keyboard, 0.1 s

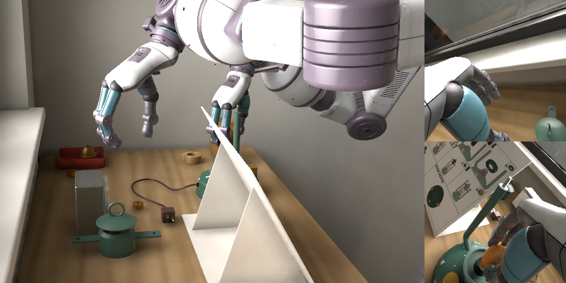R 59 452 1439, 1 100 0, -62 0 -79, 29, tips 21 33 153, 33 82 154, 8 83 154. L -143 326 1061, 0 100 0, 69 0 73, 61, tips 21 -17 153, 33 -99 155, 9 -99 154. Base. Camera 598, 1 30 95, 100 -3 0

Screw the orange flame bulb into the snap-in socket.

R> e9 x15
